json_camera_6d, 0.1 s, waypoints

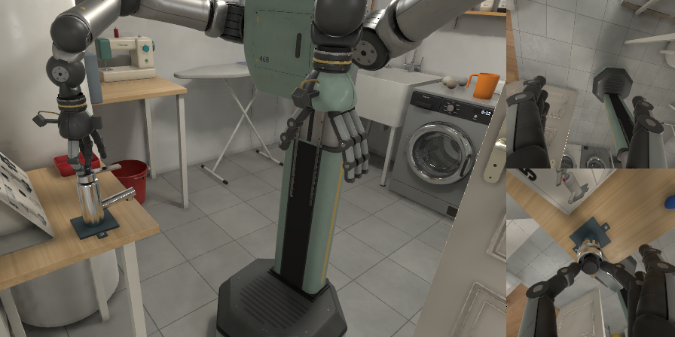R -421 -6 868, -4 90 44, -8 -44 89, 29, tips 0 -25 144, 23 78 145, 0 22 146, -23 78 145. L 115 -24 608, -5 90 44, -73 -33 60, 126, tips 0 76 145, 23 -74 147, 0 -74 147, -23 -74 147. Base. Camera 573, 5 -90 -44
{"right": {"position": [-0.421, -0.006, 0.868], "rotation": [-0.996, -0.004, -0.091, -0.080, -0.443, 0.893], "gripper": 0.029, "thumb": [0.000, -0.025, 0.144], "index": [0.023, 0.078, 0.145], "middle": [0.000, 0.022, 0.146], "ring": [-0.023, 0.078, 0.145]}, "left": {"position": [0.115, -0.024, 0.608], "rotation": [-0.684, 0.294, -0.667, -0.728, -0.333, 0.600], "gripper": 0.126, "thumb": [0.000, 0.076, 0.145], "index": [0.023, -0.074, 0.147], "middle": [0.000, -0.074, 0.147], "ring": [-0.023, -0.074, 0.147]}, "base": [0.000, 0.000, 0.000]}

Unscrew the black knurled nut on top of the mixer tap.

{"right": {"position": [-0.421, -0.006, 0.868], "rotation": [-0.847, -0.267, 0.459, 0.529, -0.353, 0.772], "gripper": 0.032, "thumb": [0.000, -0.025, 0.144], "index": [0.023, 0.095, 0.135], "middle": [0.000, 0.024, 0.146], "ring": [-0.023, 0.096, 0.134]}, "left": {"position": [0.114, -0.024, 0.608], "rotation": [-0.684, 0.294, -0.667, -0.728, -0.332, 0.600], "gripper": 0.126, "thumb": [0.000, 0.076, 0.145], "index": [0.023, -0.074, 0.147], "middle": [0.000, -0.074, 0.147], "ring": [-0.023, -0.074, 0.147]}, "base": [0.000, 0.000, -0.001]}
